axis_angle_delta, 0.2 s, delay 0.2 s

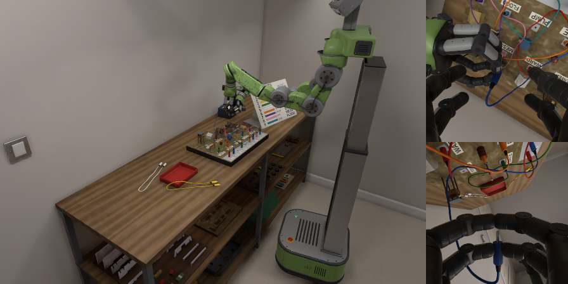R 633 44 206, 15 89 -42, -90 30 31, 0, tips 18 -7 129, 18 4 129, -18 12 130, -18 -11 130. L 623 66 281, 14 -36 -92, -12 92 -38, 70, tips 18 43 147, 18 -43 147, -18 -43 147, -18 43 147. Base. Camera 45 1688 921, 35 -81 -47, -92 -39 0

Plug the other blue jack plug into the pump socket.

right position: -0.1 0.0 0.1; rotation: 0.48 -0.44 0.76 0.1; thumb: 0.0 0.6 -0.4; index: 0.0 -1.0 -0.7; middle: 0.0 -1.1 -0.6; ring: 0.0 1.1 -0.7
left position: -0.2 -0.3 -0.3; rotation: -0.86 0.47 -0.18 0.7; thumb: 0.0 0.1 0.0; index: 0.0 -0.1 0.0; middle: 0.0 0.0 0.0; ring: 0.0 0.1 0.0
base: 0.0 0.0 0.0
